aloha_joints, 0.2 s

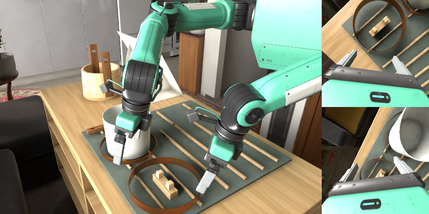R joints 94 23 -109 53 -89 81 105, 793 -281 130, 5 -21 -98, -96 -26 1, 110. L joints 97 0 -123 54 -53 52 147, 741 -74 101, 8 -30 -95, -97 -26 0, 110. Torso joints 712. Base. Camera 1226 104 541, -75 -48 -45, -54 84 0
[1.696, -0.003, -2.152, 0.948, -0.922, 0.911, 2.565, 1.00, 1.633, 0.397, -1.905, 0.917, -1.554, 1.416, 1.828, 1.00, 0.712, 0.000, 0.000, 0.000]

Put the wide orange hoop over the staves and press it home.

[1.670, -0.006, -2.163, 0.947, -0.934, 0.885, 2.567, 1.00, 1.578, 0.392, -1.912, 0.904, -1.576, 1.361, 1.838, 1.00, 0.712, 0.000, 0.000, 0.000]
